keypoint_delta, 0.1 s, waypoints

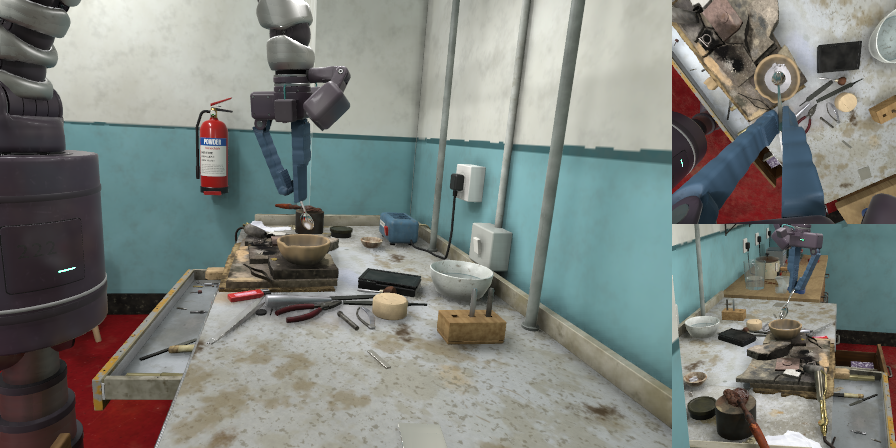R -68 115 802, 6 99 10, 96 -3 -26, 8. Camera 304, 1 20 98, 100 -5 0

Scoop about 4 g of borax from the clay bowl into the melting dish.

R487529495493501479479503482
